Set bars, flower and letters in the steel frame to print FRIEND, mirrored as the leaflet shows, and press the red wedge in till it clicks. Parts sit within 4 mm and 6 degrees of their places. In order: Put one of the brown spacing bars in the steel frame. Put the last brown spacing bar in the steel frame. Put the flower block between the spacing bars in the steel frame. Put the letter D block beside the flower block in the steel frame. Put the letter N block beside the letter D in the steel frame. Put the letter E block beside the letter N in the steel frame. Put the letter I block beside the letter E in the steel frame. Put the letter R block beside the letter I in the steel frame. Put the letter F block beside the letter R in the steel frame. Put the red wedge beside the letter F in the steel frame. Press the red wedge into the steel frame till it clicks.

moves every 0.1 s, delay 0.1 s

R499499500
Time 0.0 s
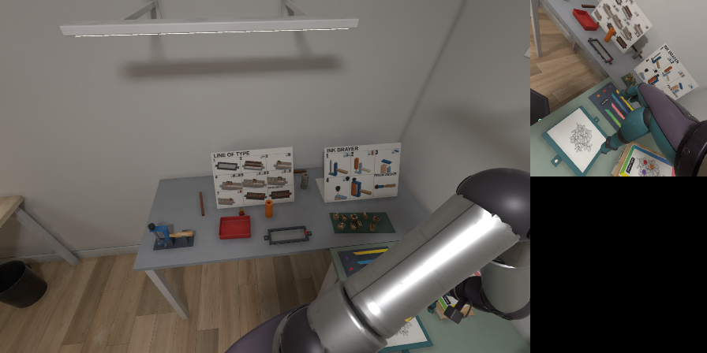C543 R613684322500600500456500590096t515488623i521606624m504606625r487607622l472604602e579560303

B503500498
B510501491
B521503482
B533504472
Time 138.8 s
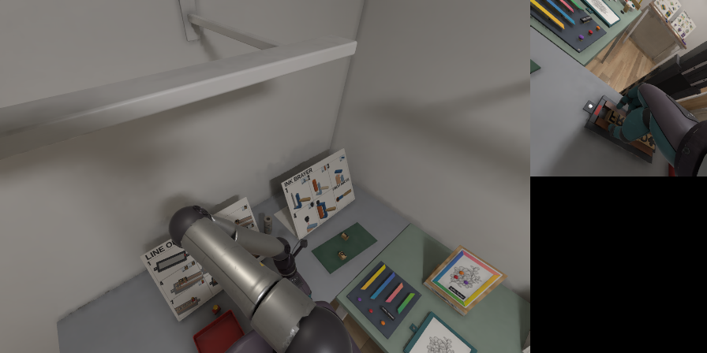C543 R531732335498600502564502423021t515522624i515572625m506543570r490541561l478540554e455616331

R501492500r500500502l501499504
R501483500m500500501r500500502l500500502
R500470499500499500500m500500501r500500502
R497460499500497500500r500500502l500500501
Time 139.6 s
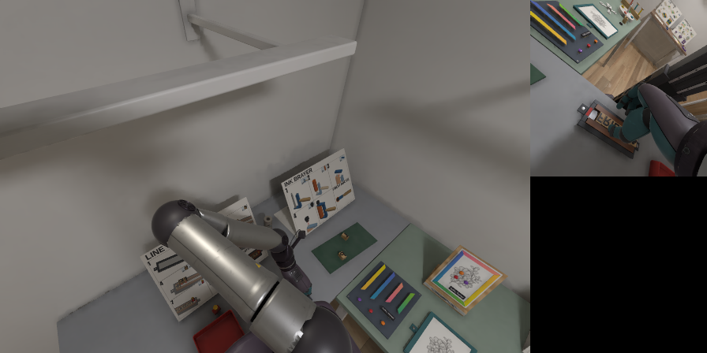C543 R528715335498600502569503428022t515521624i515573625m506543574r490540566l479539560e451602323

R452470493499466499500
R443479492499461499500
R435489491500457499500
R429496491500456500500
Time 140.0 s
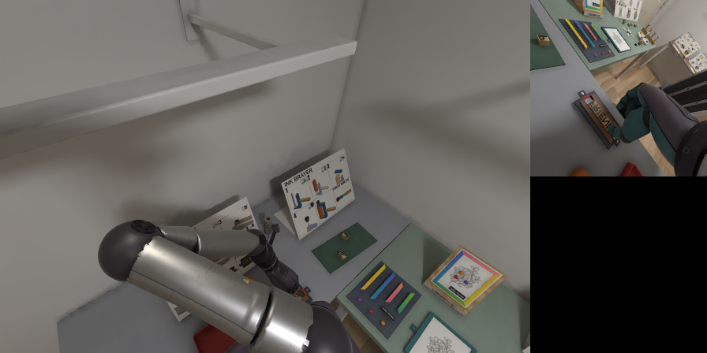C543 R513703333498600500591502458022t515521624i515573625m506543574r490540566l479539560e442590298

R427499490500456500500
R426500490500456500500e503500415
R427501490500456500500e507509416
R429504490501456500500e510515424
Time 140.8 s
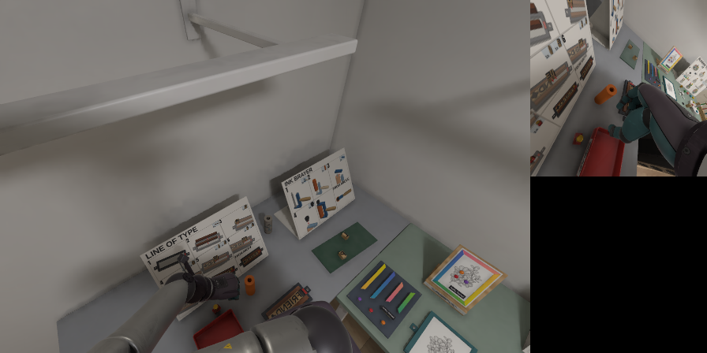C543 R466704327500600500584500555022t515521624i515573625m506543574r490540566l479539560e443592245

R476530497500480500500
R485532498500486500500
R492529499
R498522499500497501500
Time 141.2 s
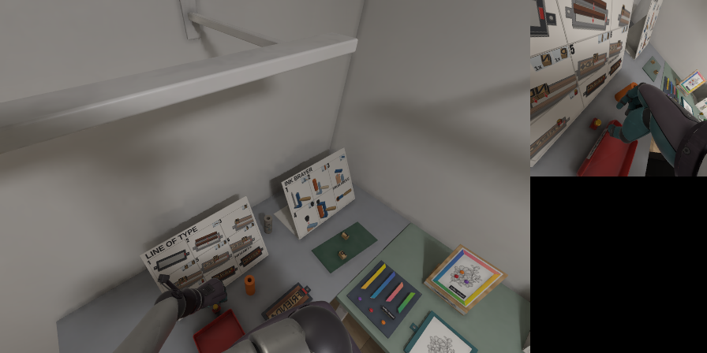C543 R455713325501600500566500575022t515521624i515573625m506543574r490540566l479539560e443599240

R501513500
hold
R501501500
hold
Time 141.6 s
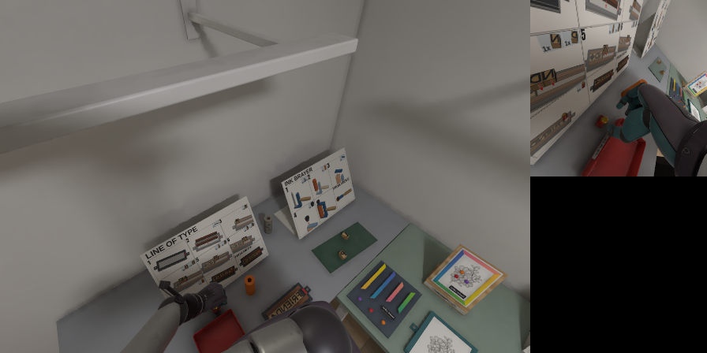C543 R455719325500600500564500577022t515521624i515573625m506543574r490540566l479539560e442604241

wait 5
Rt500496501i501505501m500500504
Rt500486502i502512502m499505523
Rt500475501i505525501m498528544
Rt501472498i505527499m498552545
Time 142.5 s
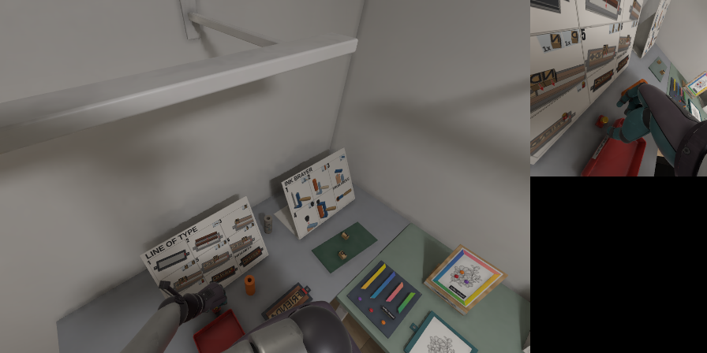C543 R455719325500600500564500577043t514508626i517585627m505548598r490540566l479539560e442604241

Rt501479497i506518498m500556528
Ri505509497m503534508
Rm502518500
hold
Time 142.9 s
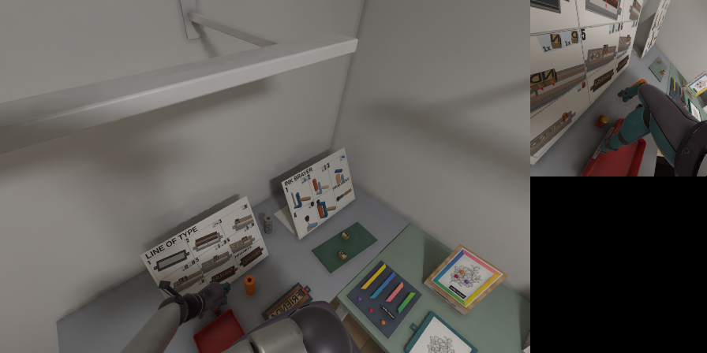C543 R455719325500600500564500577096t515488623i523603625m506600625r490540566l479539560e442604241

hold
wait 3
R501504500t500506502i500500499m500496500
R500509500t500517502i500491500m500488500
R500514500500499500500m500488500
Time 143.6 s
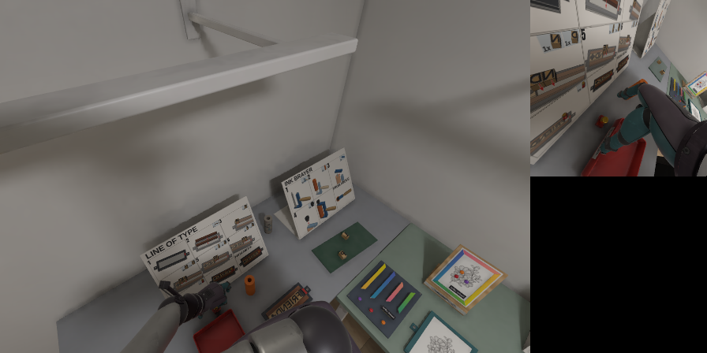C543 R455720325500600500564500577096t515490624i523599626m506604625r490540566l479539560e441605241

R500517501m500488500
R502518501t499507499i500494499m500488500
R501518501t499509499i500491499m500488500
R501517500t500511500i500490500m500488500
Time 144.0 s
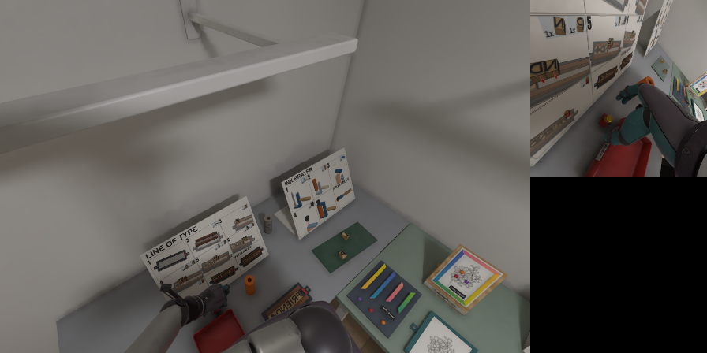C543 R454725325500600500563500578070t515505625i524591626m506590625r490540566l479539560e441608242

R501516500t500511500i500489500m500488500
R501512500t501500500i500499500m500499500
R501508500t500504499i500497499m500498499r500500499l500500499
Rt500502500i500495500m500497500r499500500l501500500
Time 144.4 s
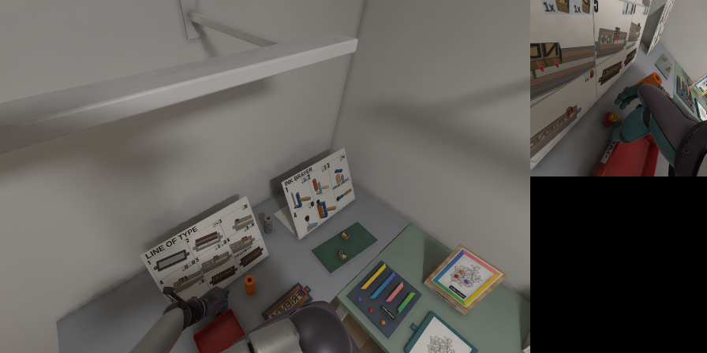C543 R454731325500600500563500578046t515516625i523579626m506576625r490540566l479539560e440613243

Ri500495500l501500500
Rt500504500i500495500r500500501
Ri500499500m500499500
Rt500507499i500497500m500497499r500500499l500500499
